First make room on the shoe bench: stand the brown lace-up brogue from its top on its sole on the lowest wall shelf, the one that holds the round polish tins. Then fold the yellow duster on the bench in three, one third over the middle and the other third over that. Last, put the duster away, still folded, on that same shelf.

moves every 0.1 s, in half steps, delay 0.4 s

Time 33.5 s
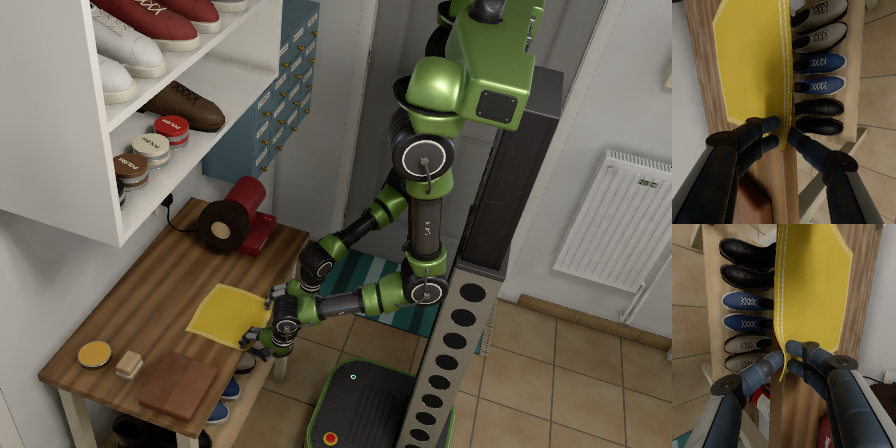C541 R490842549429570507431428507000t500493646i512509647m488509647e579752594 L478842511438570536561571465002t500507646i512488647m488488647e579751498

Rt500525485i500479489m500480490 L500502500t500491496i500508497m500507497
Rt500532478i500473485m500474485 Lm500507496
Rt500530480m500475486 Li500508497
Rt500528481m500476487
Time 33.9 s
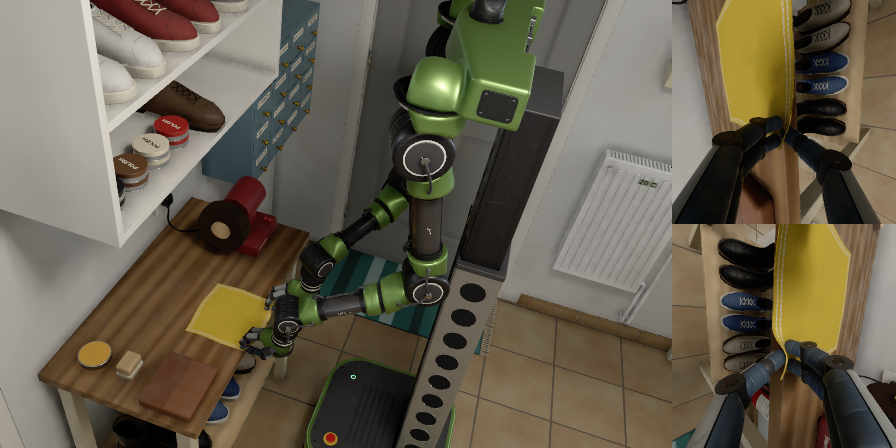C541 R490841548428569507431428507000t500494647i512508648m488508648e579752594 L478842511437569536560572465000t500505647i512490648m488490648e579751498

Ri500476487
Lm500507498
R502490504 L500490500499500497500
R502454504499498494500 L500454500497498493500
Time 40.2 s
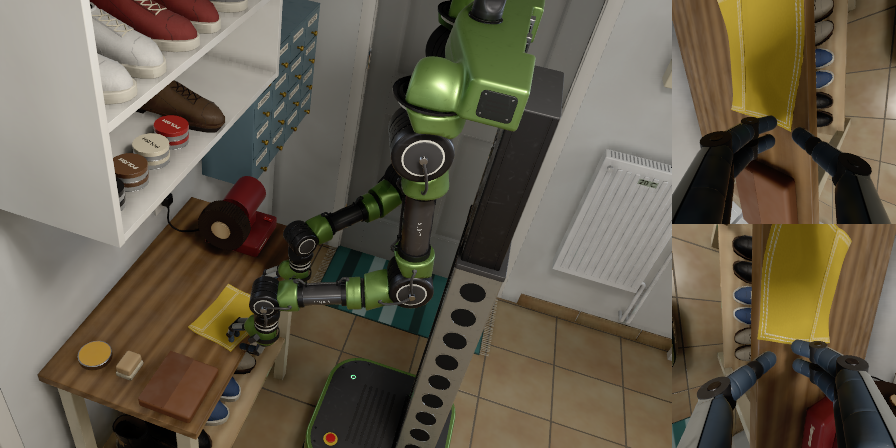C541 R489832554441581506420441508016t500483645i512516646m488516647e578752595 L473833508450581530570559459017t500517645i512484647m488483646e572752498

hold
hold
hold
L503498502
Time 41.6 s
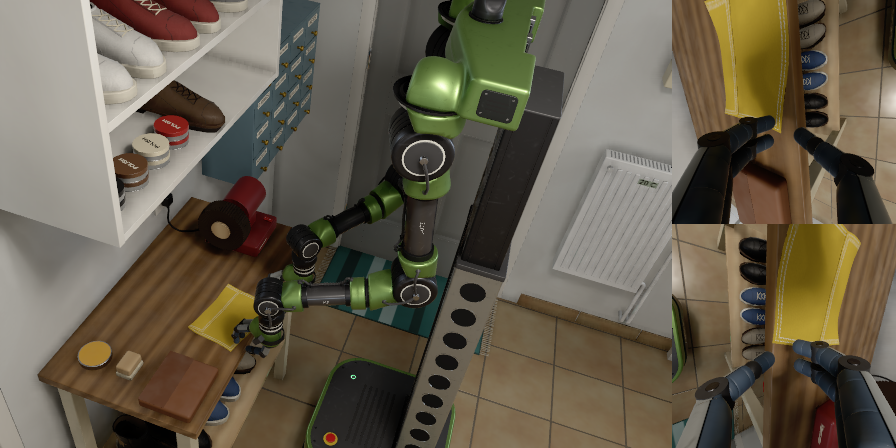C541 R491834552443582507419443510020t500481646i512518647m488518647e577752593 L475834508451582530570557457021t500519645i512482647m488482647e571752498

R506516499500498500500 L504514501
R513506502500490500500 L524504497499492502500
R521500502500482500500 L546502492500484500500
R528500502500476500500 L564502490500476500500
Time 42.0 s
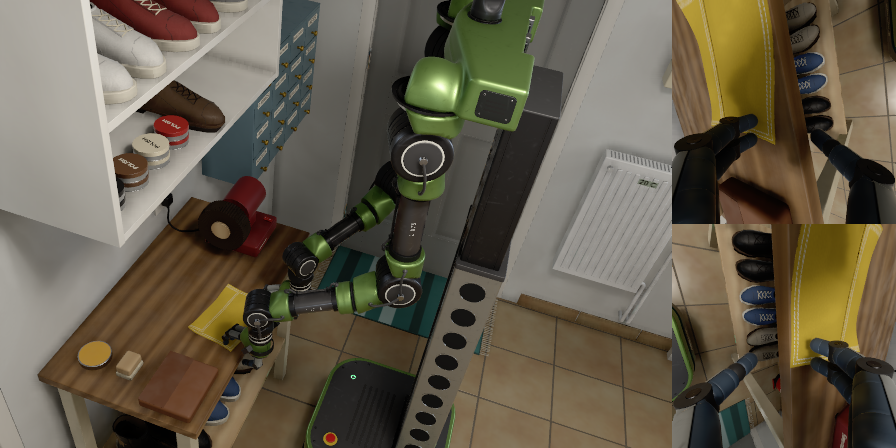C541 R490843546444582514421442520058t500462646i512537647m488537647e570750587 L471844508455582536564557449058t500538645i512463647m488463647e564753498

R529500503500476500500 L569500490500474500500m500502500
R523500501500482500500 L553500492500480500500i500503500
Lm500503500
hold
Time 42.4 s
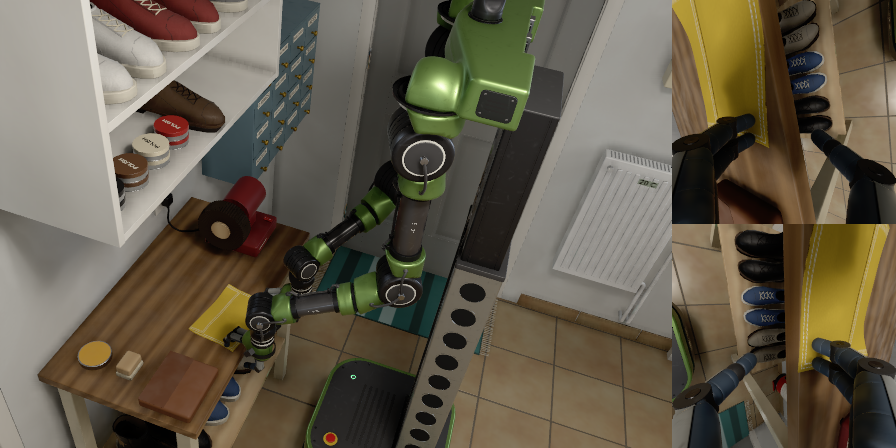C541 R491845546444582512420442517060t500461646i512538647m488538647e570749587 L473846507454582535565558451061t500539645i512460647m488461647e565753498

Li500503500m500503500
L503500499i500504500
Lm500503500
R500498500499500502500t500505500i500495500m500495500 L502498501t500495500i500506500m500506500
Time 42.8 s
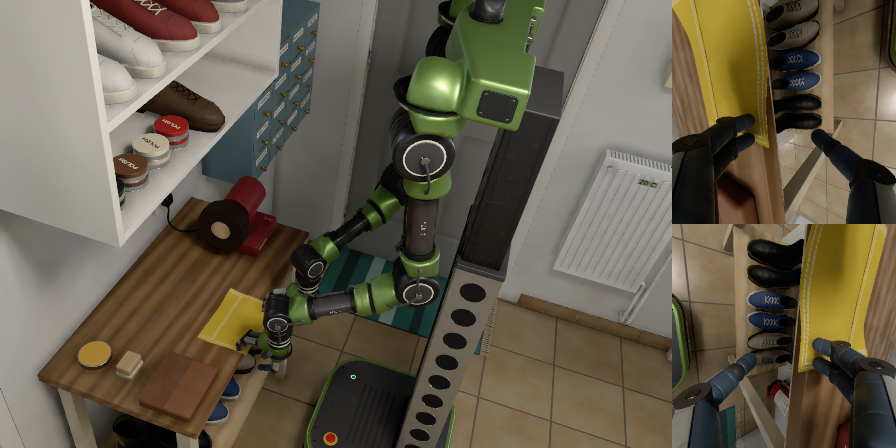C541 R495845546443582506419442509060t500461646i512539647m488538647e574751590 L481846506450581530570558459061t500539645i512461647m488461647e574752498

R497496501 L501496503500500500500i500505500m500505500
R496494502499500504500t500505500i500495500m500495500 L498496503501500503500t500495500i500505500m500505500
R496494502501500506500t500505500i500495500m500495500 L498496503502500504500t500495500i500505500m500505500
R494496501500500507500t500505500i500495500m500495500 L498496503503500507500t500495500i500505500m500505500
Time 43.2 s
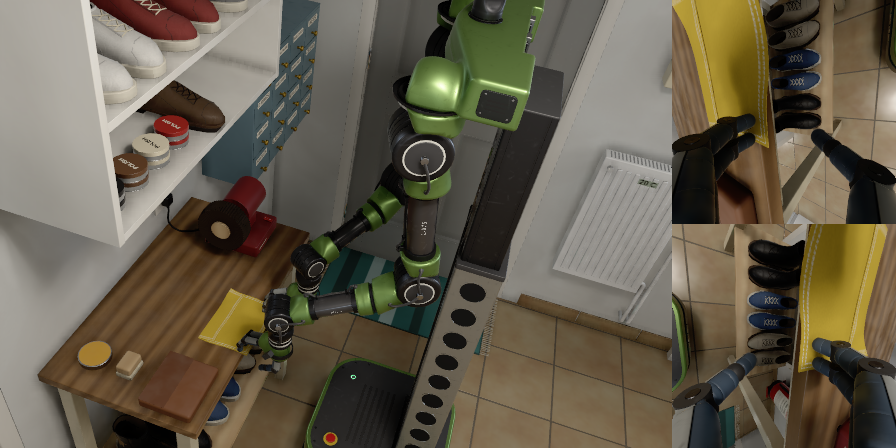C541 R495845546443582506419442508060t500461646i512539647m488538647e574751590 L481846506450581529570558459061t500539645i512461647m488461647e575752498

R496494499500500507500t500505500i500495500m500495500 L498496503t500495500i500505500m500505500
R496494499500500507500t500505500i500495500m500495500 L497496505503500507500t500495500i500506500m500505500
R496494499501500506500t500505500i500495500m500495500 L497494505504500505500t500495500i500506500m500505500
R494496501501500506500t500505500i500495500m500495500 L495494504504500505500t500495500i500506500m500506500
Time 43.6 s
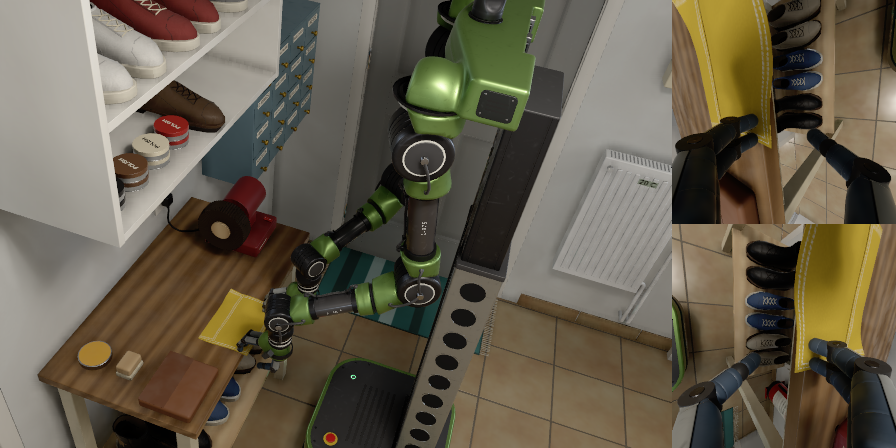C541 R494845546441581506420441508051t500467646i512534647m488534647e575751591 L481845506449581530570559460052t500533645i512464647m488465647e575752498

R494496501500500507500t500505500i500495500m500495500 L495494504504500505500t500495500i500506500m500506500
R494496501500500507500t500505500i500495500m500495500 L496496502503500507500t500495500i500506500m500506500
R497494501500500507500t500505500i500495500m500495500 L498496503503500507500t500495500i500506500m500506500
R497494501500500507500t500505500i500495500m500495500 L498494503503500507500t500495500i500506500m500506500
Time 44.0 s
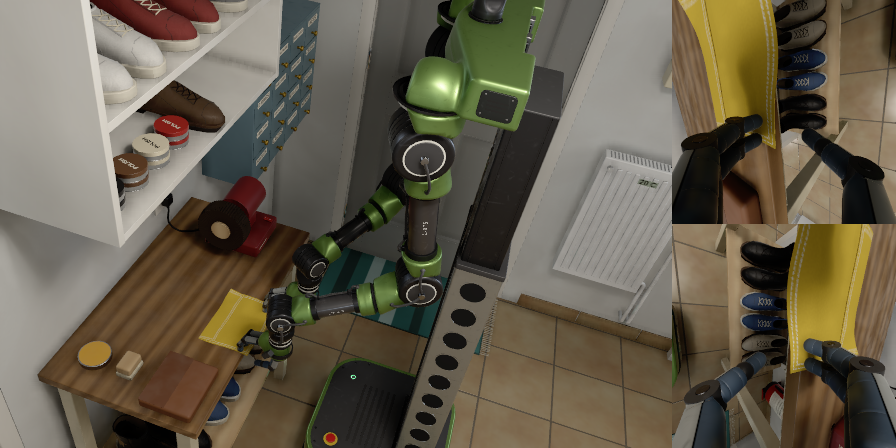C541 R493844546438579506422438508039t500473646i512529647m488529647e575751591 L480845507446579531568562461041t500527645i512469647m488469647e576752498

R497494501501500506500t500505500i500495500m500495500 L497494505t500495500i500506499m500506499
R496494499501500506500t500505500i500495500m500495500 L497494505504500505500t500495500i500507499m500506499
R494494501501500506500t500505500i500495500m500495500 L497494505504500505500t500495500i500506499m500506499
R494494501500500507500t500505500i500495500m500495500 L498494503503500507500t500495500i500505500m500505500
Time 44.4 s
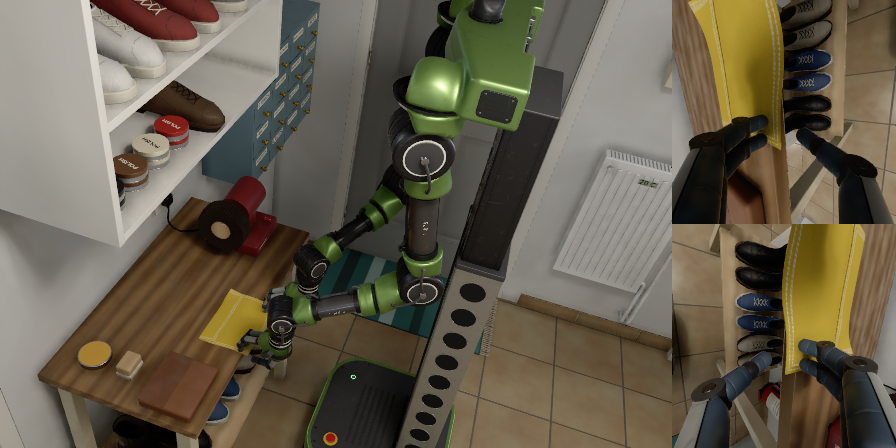C541 R492844546436576506424435508028t500479646i512523647m488523647e576751591 L479844507444576533566565462029t500522645i512475647m488475647e576751499

R497494501500500507500t500505500i500495500m500495500 L498494503503500507500t500495500i500505500m500504500
R497494501500500507500t500505500i500495500m500495500 L498494503503500507500t500495500i500504500m500504500
R499494502502500508500t500505500i500495500m500495500 L498494503504500505500t500495500i500505500m500505500
R499496502t500505500i500494500m500495500 L499496502504500505500t500495500i500505500
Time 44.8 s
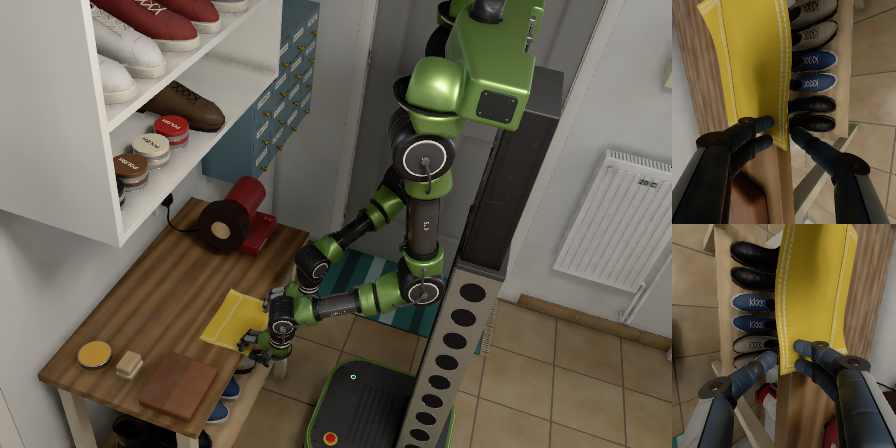C541 R491843546433574507426433508016t500484646i512518647m488518647e576751591 L478843508442574534564567463017t500516645i512482646m488482646e577751499

R499496502500500507500t500506500i500494500m500494500 L501496503503500507500t500495500i500505500m500504500
R500498500501500506500t500506500i500493500m500494500 L502498501t500495500i500505500m500505500
R502500501t500507499i500493499m500493499 Lt500494500i500506500m500505500
Rt500503499i500497499m500492499 Lt500494499i500505499m500506500
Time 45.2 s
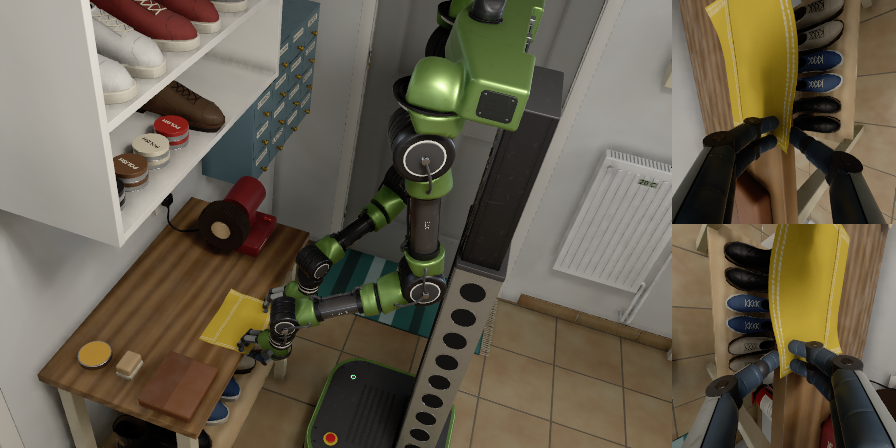C541 R490842546431572507429430508006t500490646i512513647m488512647e577751592 L478842508440572535562570464006t500510645i512487647m488487646e577751499

Rt500505498i500494498m500495498 Lt500498499i500503499m500507500
Rt500515492i500486494m500487494 Lm500508498
Rt500526485i500477489m500480489 Lt500486493i500513495m500511495
Rt500531479i500472485m500474485 Lt500475486i500520491m500518490
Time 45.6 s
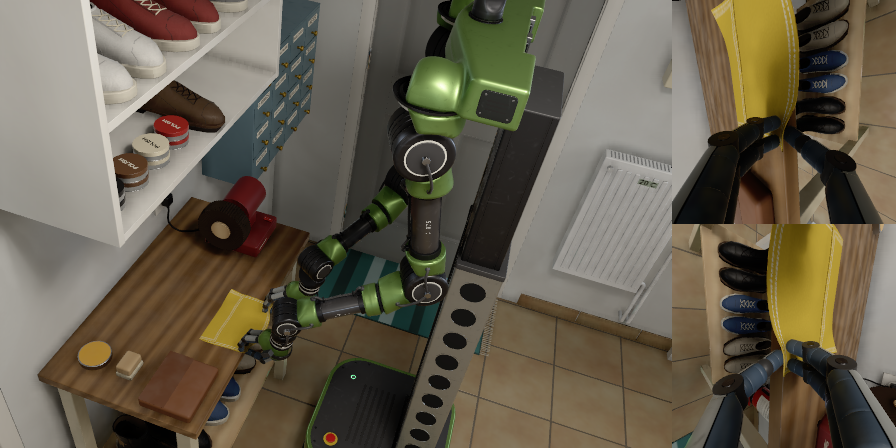C541 R490841546428569507431428507000t500493647i512511649m488510648e578752592 L477842509438569536560572465001t500507647i512488648m488489647e578751499

Rm500475486 Lt500468479i500527486m500525486
Rm500475487
Rt500527482 Lt500474482i500525487m500524487
Lt500474482i500525487
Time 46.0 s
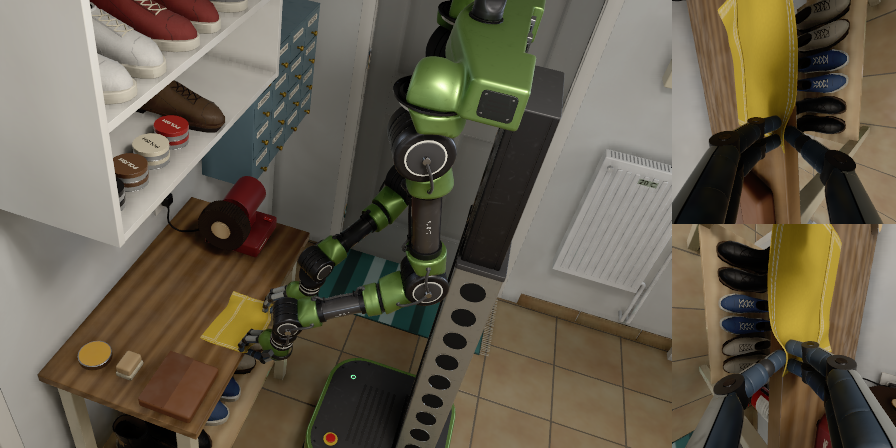C541 R489841546428569507431428507000t500496646i512509648m488508647e578752592 L477841508437569536560572465000t500507647i512489648m488490648e578751499

hold
hold
hold
hold
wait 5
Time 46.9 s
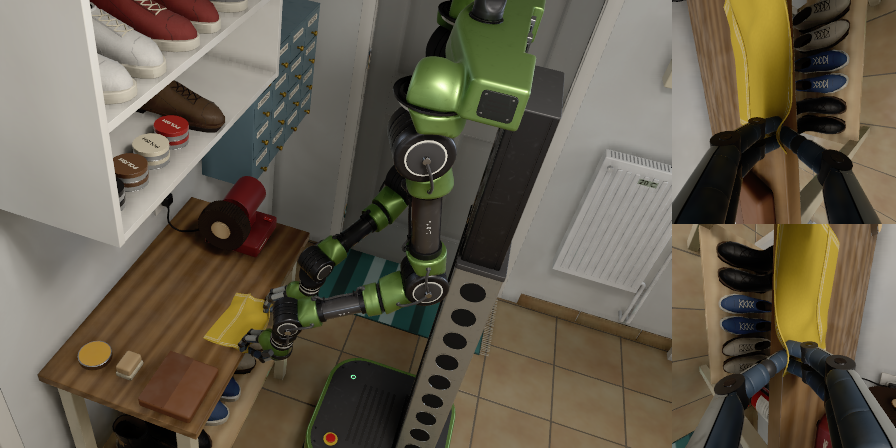C541 R489841546428569507431428507000t500497645i512508647m488508647e578752592 L477841509437569536560572465000t500502644i512490647m488491647e578751499

R497484505499500490500 L494484501497500491500
R490468508497500479500 L488468504490500482500
R479454510495502468500 L476454508485498471500
R472452510490504460500 L469450511485496464500
R465456513486506460500 L463454512488492461500
R458462516480508461500 L458460513493490457500
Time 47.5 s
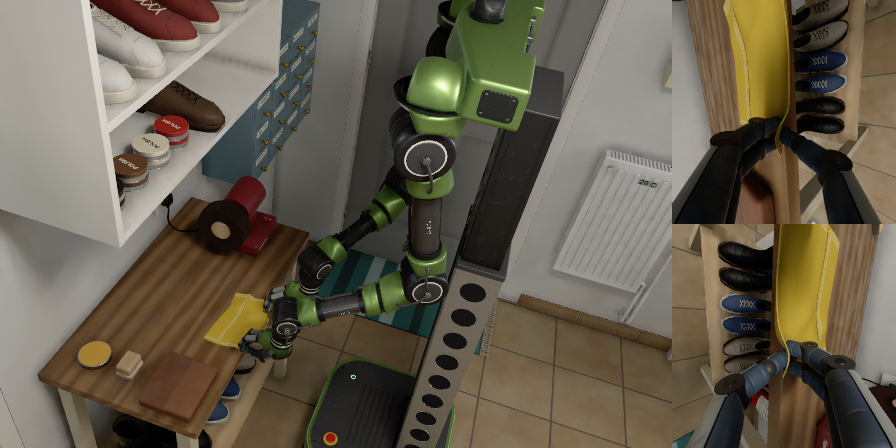C541 R489840546429570507430429507000t500497645i512508647m488508647e577752592 L477841509439571536561571465000t500502644i512490647m488491647e578751499

R454470520477512466500 L450466515497486457500
R448476521475516469500 L446472517501484458500
R448486521478514476500 L443482518503486466500
R448496521482512481500i500475487 L445494519503490473500
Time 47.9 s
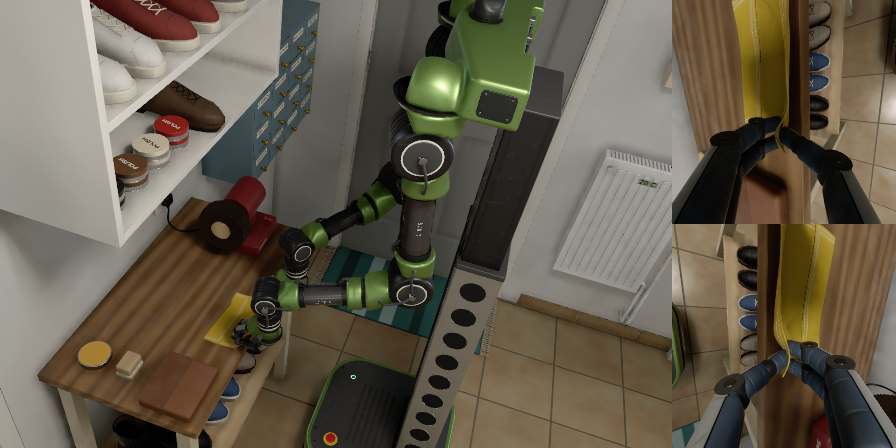C541 R485833547445583504417445512000t500498644i512508647m488508647e572751591 L473834510453583529574555462000t500501644i512490647m488491647e571752498

R448510521 L446506517502494482500
R451518520493504493500 L449516516500496488500t500475483
R455526518497502498500 L451524516501496496500
R458530516 L455528514502498501500
